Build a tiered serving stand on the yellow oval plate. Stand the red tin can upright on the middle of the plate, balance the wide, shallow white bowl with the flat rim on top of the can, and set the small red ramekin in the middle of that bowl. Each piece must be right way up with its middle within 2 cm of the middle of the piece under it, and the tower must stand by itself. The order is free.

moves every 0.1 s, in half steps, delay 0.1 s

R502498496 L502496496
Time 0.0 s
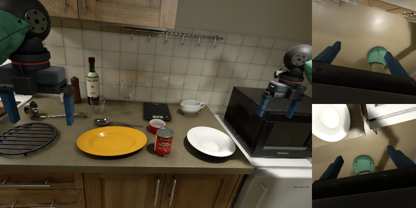C526 R621573393501600501600499506110e703568309 L441562336500600500600500507110e396559229

L510498503e508498519
L521500511502500500500e509488523
L530500516504500500500e509482523
L532500516504500500500e509480525
R502496498 L536502519504500500500e510486530
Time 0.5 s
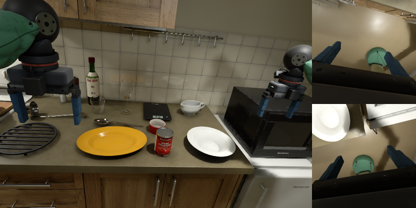C526 R621573393501600500600499506110e703568309 L445563339500600501600500507110e397556230

L540502521504500500500
L547502526506500501500
L551506528506500501500
L557508531506500501500
L560508534506500501500
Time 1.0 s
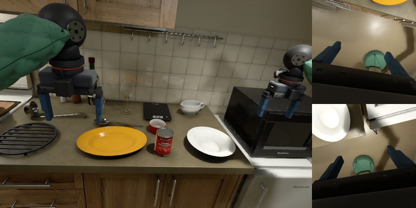C526 R621573393501600500600499506110e703568309 L457565346499600505600500507110e400554237

L566508536506500501500
L568510541508500499500e537506563
L571514547508500499500e539508563
L572514551510500501500e544510568
L578518554510500501500e548512570
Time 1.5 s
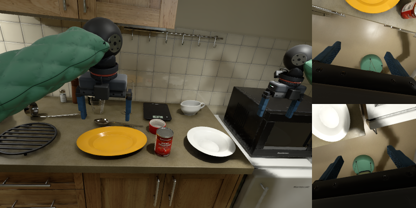C526 R621573393501600501600499506110e703568309 L474569358499599511600500507110e407556250

L582520552510500501500
L582524550510500501500
L580524550510500499500
L576530550508500499500
L573532549508500501500
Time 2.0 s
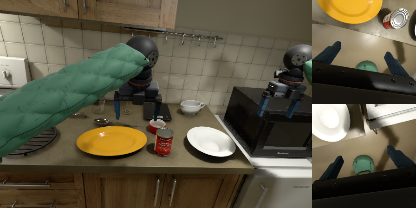C526 R621573393501600500600499506110e702568309 L495576373498598519600500507110e418559266

L569536549510500501500
L561536548510502501500e552520549
L555534543508502501500e547516542
L552532537508500499500
L546536532506500501500
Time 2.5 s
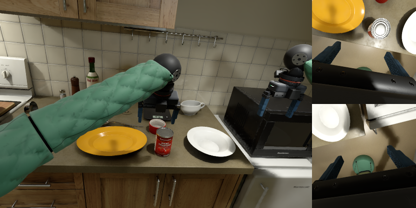C526 R621573393501600501600499506110e703567309 L512586386498596526600501507110e430562278

L540534531506500501500
L531534528506500501500
L527530524506500501500
L524526519506500499500e532532520
L520528517506500499500e530534518
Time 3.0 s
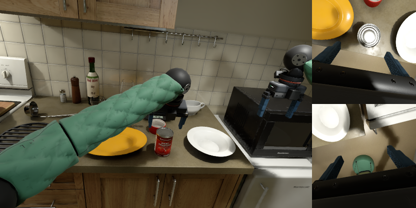C526 R621573393501600500600499506110e703568309 L521596395497595531600501507110e438567285

L512528514e525530513
L506524513504500500500
L505518509
hold
hold
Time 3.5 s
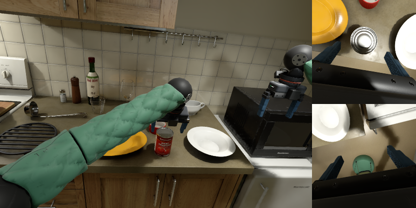C526 R621573393501600500600499506110e703568309 L524603399497594534600501507110e442573286

L500496498
hold
hold
L500494496
hold
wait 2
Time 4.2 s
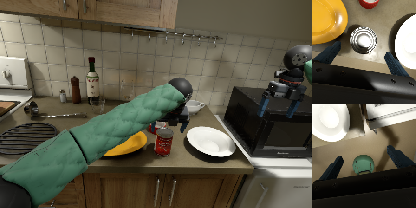C526 R621573393501600500600499506110e703568309 L524603398497594534600500507110e442573286

L500506502
L497518506
L497530510
L496536514
L498542514
L497548512
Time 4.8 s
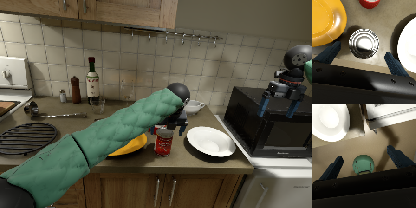C526 R621573393501600500600499506110e703568309 L524609401497594534600500507110e443576287

L497546512
L495540511e519520508
L497532510e521516511
L497522506e519512510
L500510502
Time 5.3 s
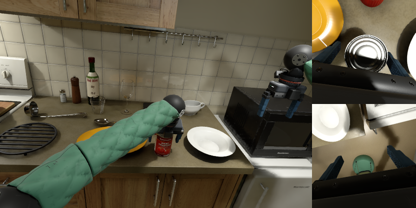C526 R621573393501600501600499506110e703568309 L522621405497594534600500507110e445581287

hold
hold
L500496496500500500460
L500496496500500500460
L500496498500500500460
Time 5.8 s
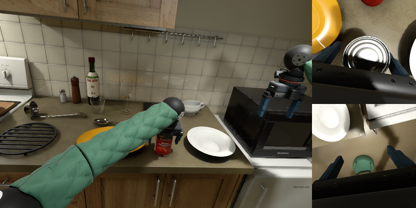C526 R622573393501600501600499506110e703568309 L522623405497594534600501507109e445581287

L500496498500500500462
L500496498
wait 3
L498486498
L498474500
L496462500
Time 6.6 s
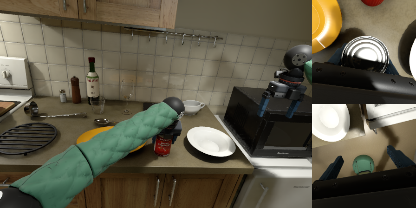C526 R621573393501600500600499506110e703568309 L522623405497594533600501507075e445581287

L492458497
L486456496
L480456498
L472454501
L465454504
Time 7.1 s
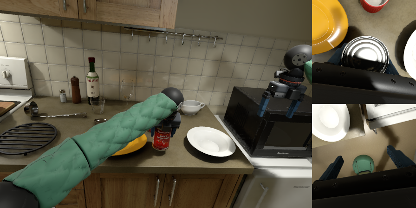C526 R622573393501600501600499506110e703568309 L519613406497594533600501507075e443577287

L455456507
L447462508e494486497
L439470505e491488495
L433474504e487490490
L427478505502500500500e487494490
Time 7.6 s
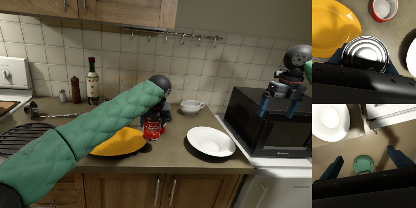C526 R621573393501600500600499506110e703568309 L506604408497594533600500507075e438572284

L421482506e489496493
L421494506e491500493
L425502507
L426508509
L435510508
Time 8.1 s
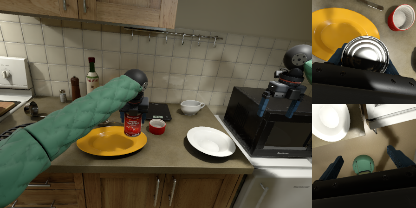C526 R621573393501600501600499506110e703568309 L485602410497594534600500507075e431571278

L443512507
L451516504
L462522501
L470526500
L478526501
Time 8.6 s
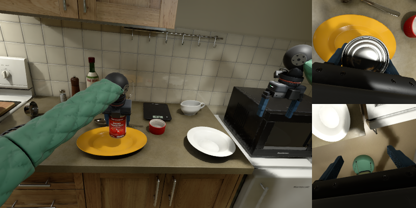C526 R621573393501600501600499506110e703568309 L470608412497594534600500507075e428573274

L486524502e516510514
L492522499
L496518498
L500508498
hold
